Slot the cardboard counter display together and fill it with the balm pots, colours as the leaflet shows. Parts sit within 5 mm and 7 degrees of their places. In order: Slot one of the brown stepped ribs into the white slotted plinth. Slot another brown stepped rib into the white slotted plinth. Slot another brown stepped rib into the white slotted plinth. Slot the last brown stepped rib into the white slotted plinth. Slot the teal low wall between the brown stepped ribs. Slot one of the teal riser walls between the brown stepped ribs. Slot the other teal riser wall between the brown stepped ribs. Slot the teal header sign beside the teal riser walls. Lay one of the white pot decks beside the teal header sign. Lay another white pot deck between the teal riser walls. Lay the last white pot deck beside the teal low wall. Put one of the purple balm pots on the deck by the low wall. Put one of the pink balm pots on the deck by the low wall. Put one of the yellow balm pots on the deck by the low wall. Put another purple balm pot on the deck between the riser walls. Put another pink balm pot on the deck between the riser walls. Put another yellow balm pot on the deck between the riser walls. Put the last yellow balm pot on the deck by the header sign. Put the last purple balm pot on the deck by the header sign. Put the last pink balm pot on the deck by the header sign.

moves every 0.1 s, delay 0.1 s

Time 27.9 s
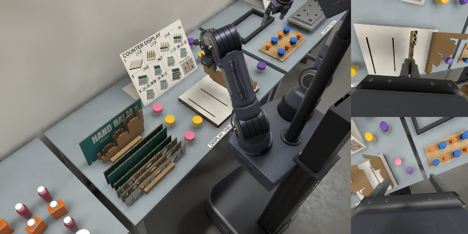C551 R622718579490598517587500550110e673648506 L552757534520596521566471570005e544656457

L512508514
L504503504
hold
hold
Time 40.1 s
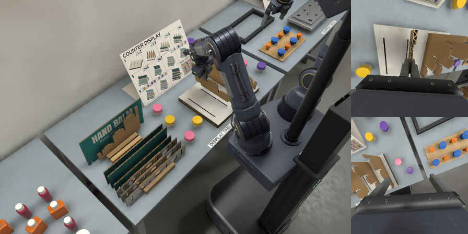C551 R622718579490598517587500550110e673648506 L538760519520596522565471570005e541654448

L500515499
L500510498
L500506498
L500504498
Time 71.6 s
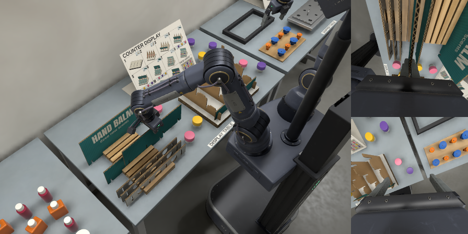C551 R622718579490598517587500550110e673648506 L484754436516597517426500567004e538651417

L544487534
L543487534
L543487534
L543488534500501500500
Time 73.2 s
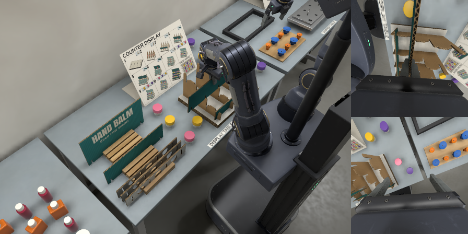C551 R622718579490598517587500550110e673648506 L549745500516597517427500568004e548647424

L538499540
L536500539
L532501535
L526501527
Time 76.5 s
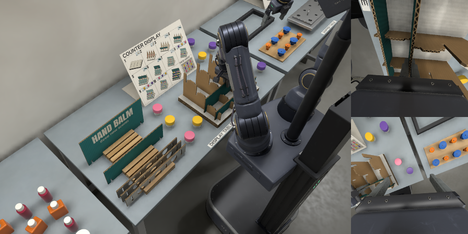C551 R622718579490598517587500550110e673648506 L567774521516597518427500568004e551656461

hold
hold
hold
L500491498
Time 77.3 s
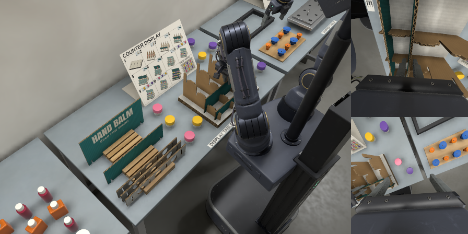C551 R622718579490598517587500550110e673648506 L566763520516597518427500568017e551651451

L470482468498500502500
L461494459497500502496
L457498455497500502500
L459498456497500502500
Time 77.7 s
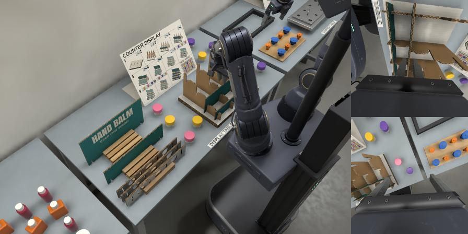C551 R622718579490598517587500550110e673648506 L554756507514598515427500568017e548648436

L458498455497500502500
L459498456497500503500
L458498456497499503500
L459498456497499503500
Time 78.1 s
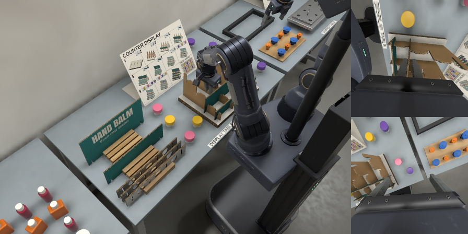C551 R622718579490598517587500550110e673648506 L536755489511599512427500568013e547647422

L459498456497500503500
L459498457497500503500
L458498456497500503500
L458498456497500503500
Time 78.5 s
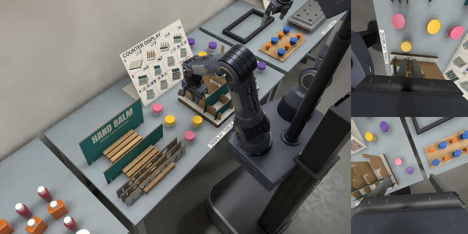C551 R622718579490598517587500550110e673648506 L519754471508599508426500567013e548647413

L459498456497500503500
L459497457497499503500
L458497456497499502500
L459498457498500502500
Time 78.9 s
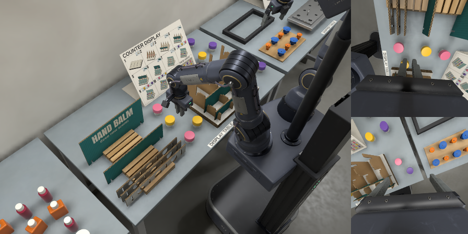C551 R622718579490598517587500550110e673648506 L502754452504600504426500567013e548648410

L458498456497500503500
L462498459497500503500
L469498466498500503500
L479499477
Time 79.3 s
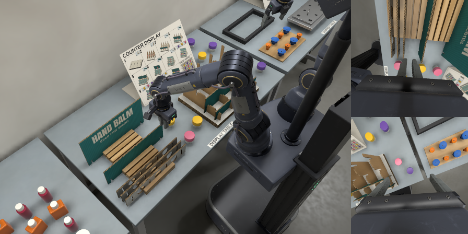C551 R622718579490598517587500550110e673648506 L486753435502600501426500567013e544649412

L490499489499500501500
hold
hold
hold
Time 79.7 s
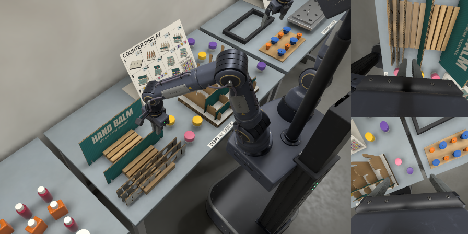C551 R622718579490598517587500550110e673648506 L482753431501600500426500567013e543649413

hold
hold
L502499500
hold
hold
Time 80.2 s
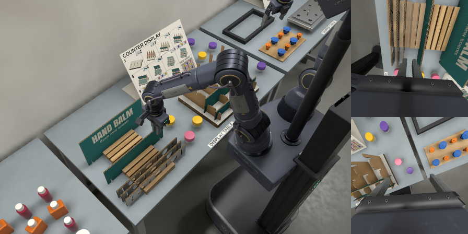C551 R622718579490598517587500550110e673648506 L482753431500600500426500567013e543649413

L501499500
hold
L499500499
L489504496
L478509492
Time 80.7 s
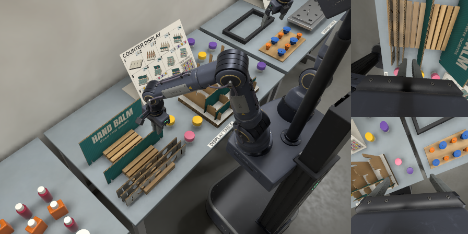C551 R622718579490598517587500550110e673648506 L482753431500600500426500567013e542649414

L469513489
L465515488
L464515487
L465515488
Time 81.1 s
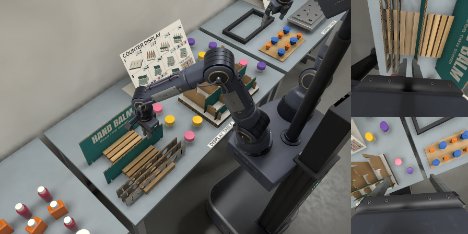C551 R622718579490598517587500550110e673648506 L468759427501600500426501567013e530655422

L473519490
L482524493
L491528496
L497529499
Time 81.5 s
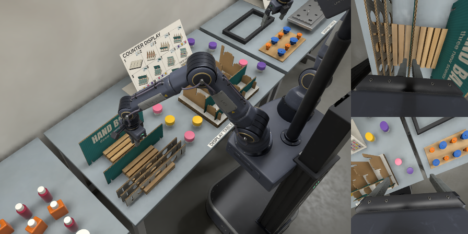C551 R622718579490598517587500550110e673648506 L458768423501600500426501567013e520663425

L501527500
L502522500500500501487
L501513499
L501505499
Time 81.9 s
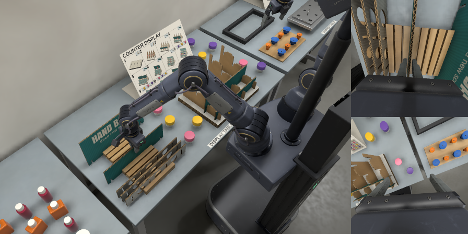C551 R622718579490598517587500550110e673648506 L458779423500600500426500567013e515667426

hold
L501499500
hold
hold
hold
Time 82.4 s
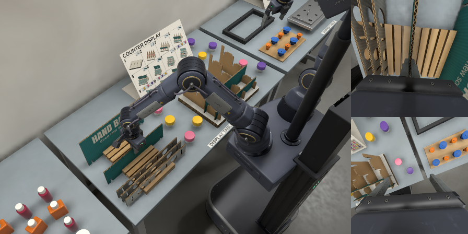C551 R622718579490598517587500550110e673648506 L457779423500600500426500567004e515667426

hold
L501486499
L501471500
L502456501
L505451504
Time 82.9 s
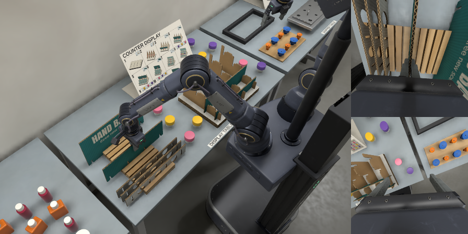C551 R622718579490598517587500550110e673648506 L458769424500600500426500567004e520663425

L512450511
L520455520
L528465529
L533473536
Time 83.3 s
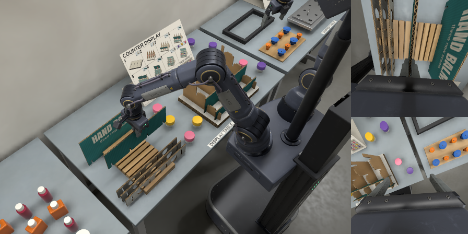C551 R622718579490598517587500550110e673648506 L464751431500600500426500567004e532654422

L537480540
L537483540500501499500
L537484541
L538484541
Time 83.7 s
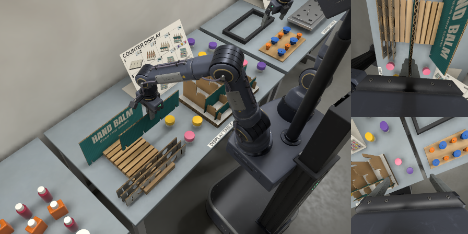C551 R622718579490598517587500550110e673648506 L481743451500600500426500568004e542649418

L537485540
L537485540501501500500
L538487541
L537489540
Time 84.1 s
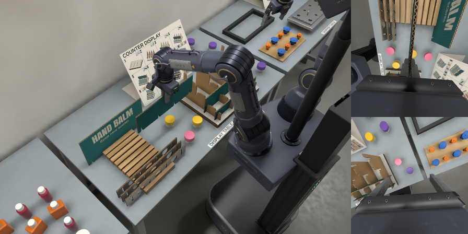C551 R622718579490598517587500550110e673648506 L495738466500600500427500568004e547647416

L538492542
L539494542
L539496541
L540498542
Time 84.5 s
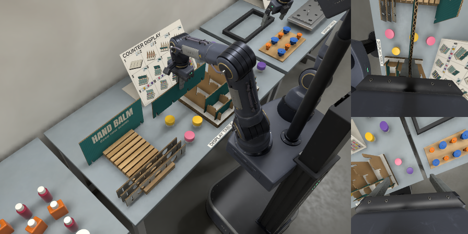C551 R622718579490598517587500550110e673648506 L510735483500600500427500568004e547647421

L539499542
L539499542
L540499542
L539499541
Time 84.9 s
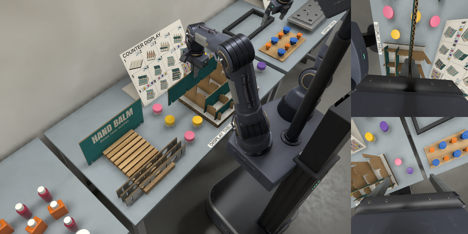C551 R622718579490598517587500550110e673648506 L526735502500600500427500568004e549647432

L539500541
L539500541
L538500541
L537500540
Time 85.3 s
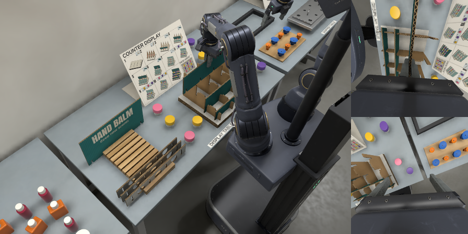C551 R622718579490598517587500550110e673648506 L542735519500600500427500568004e553649446

L533501535
L527501527
L516501515
L506500505
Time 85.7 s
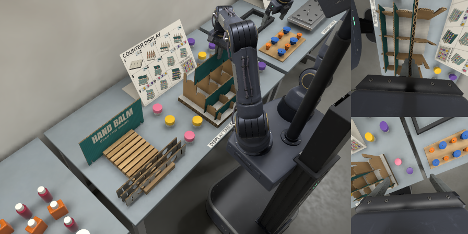C551 R622719579490598517587500550110e673648506 L553736532500600500427500568004e557652457

hold
hold
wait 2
L499499498
L499499497
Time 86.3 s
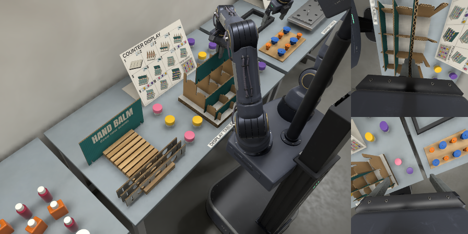C551 R622718579490598517587500550110e673648506 L553736532500600500427500568004e557652457

hold
hold
hold
L500509499
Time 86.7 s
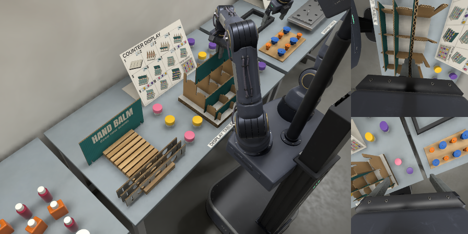C551 R622718579490598517587500550110e673648506 L553736531500600500427500568004e557652457

L500520499
L500527499
L500528499e495506511
L500528499
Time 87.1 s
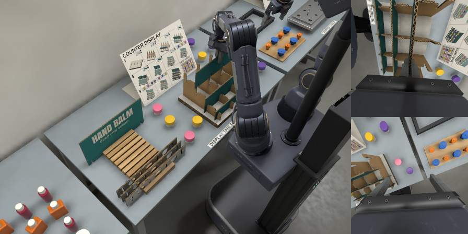C551 R622718579490598517587500550110e673648506 L553746532500600500427500568004e556654460

L500528498
L500528499
L500528498
L500526499
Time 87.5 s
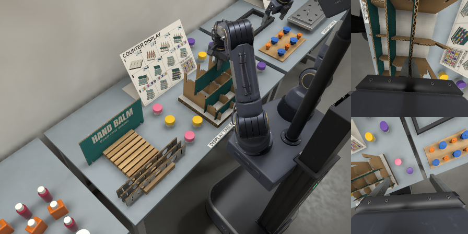C551 R622718579490598517587500550110e673647506 L553758532500600500427500568004e556657465

L500523498
L500513499
hold
hold
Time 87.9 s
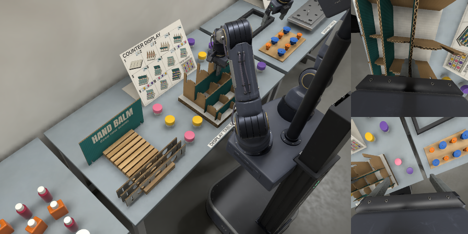C551 R622718579490598517587500550110e673647506 L553764532500600500427500568004e556659468

hold
L500500499500500500513
hold
hold
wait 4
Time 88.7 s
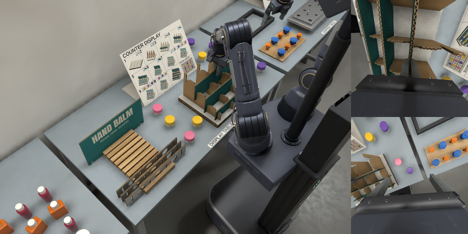C551 R622718579490598517587500550110e673647506 L553764532500600500427500568017e556659468

hold
L500496498
L500483498
L499469498
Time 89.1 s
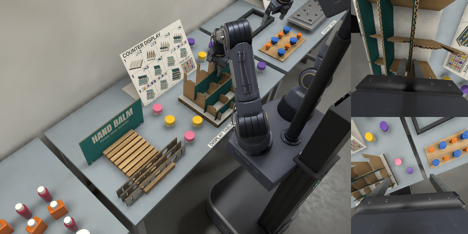C551 R622719579490598517587500550110e673647506 L553762531500600500427500568017e556658467

L495461497
L488460494
L473471488501500499500
L458484482502500498496
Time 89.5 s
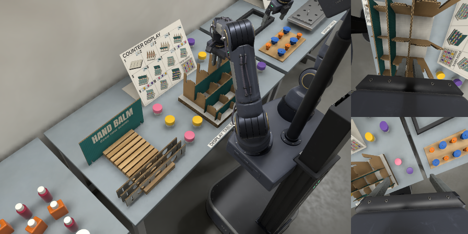C551 R622718579490598517587500550110e673647506 L548747529500600501427499568017e554653458

L450493478502500498500
L449494477502500498500
L450494475502500498500
L451494473502500498500
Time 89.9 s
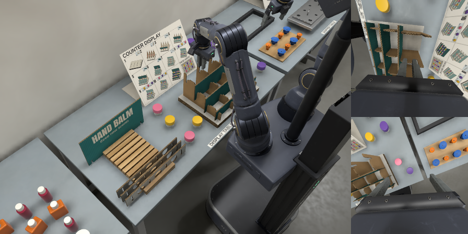C551 R622718579490598517587500550110e673647506 L527744520504600504427500568013e546652449

L453494472502499498500
L453493471502499498500
L453493470502500498500
L455494469502500498500
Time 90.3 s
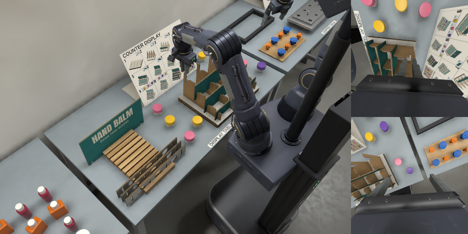C551 R622718579490598517587500550110e673647506 L507742508507600507426500568013e539652441

L456494466502500498500
L457494464502500498500
L458494463503499498500
L460493462
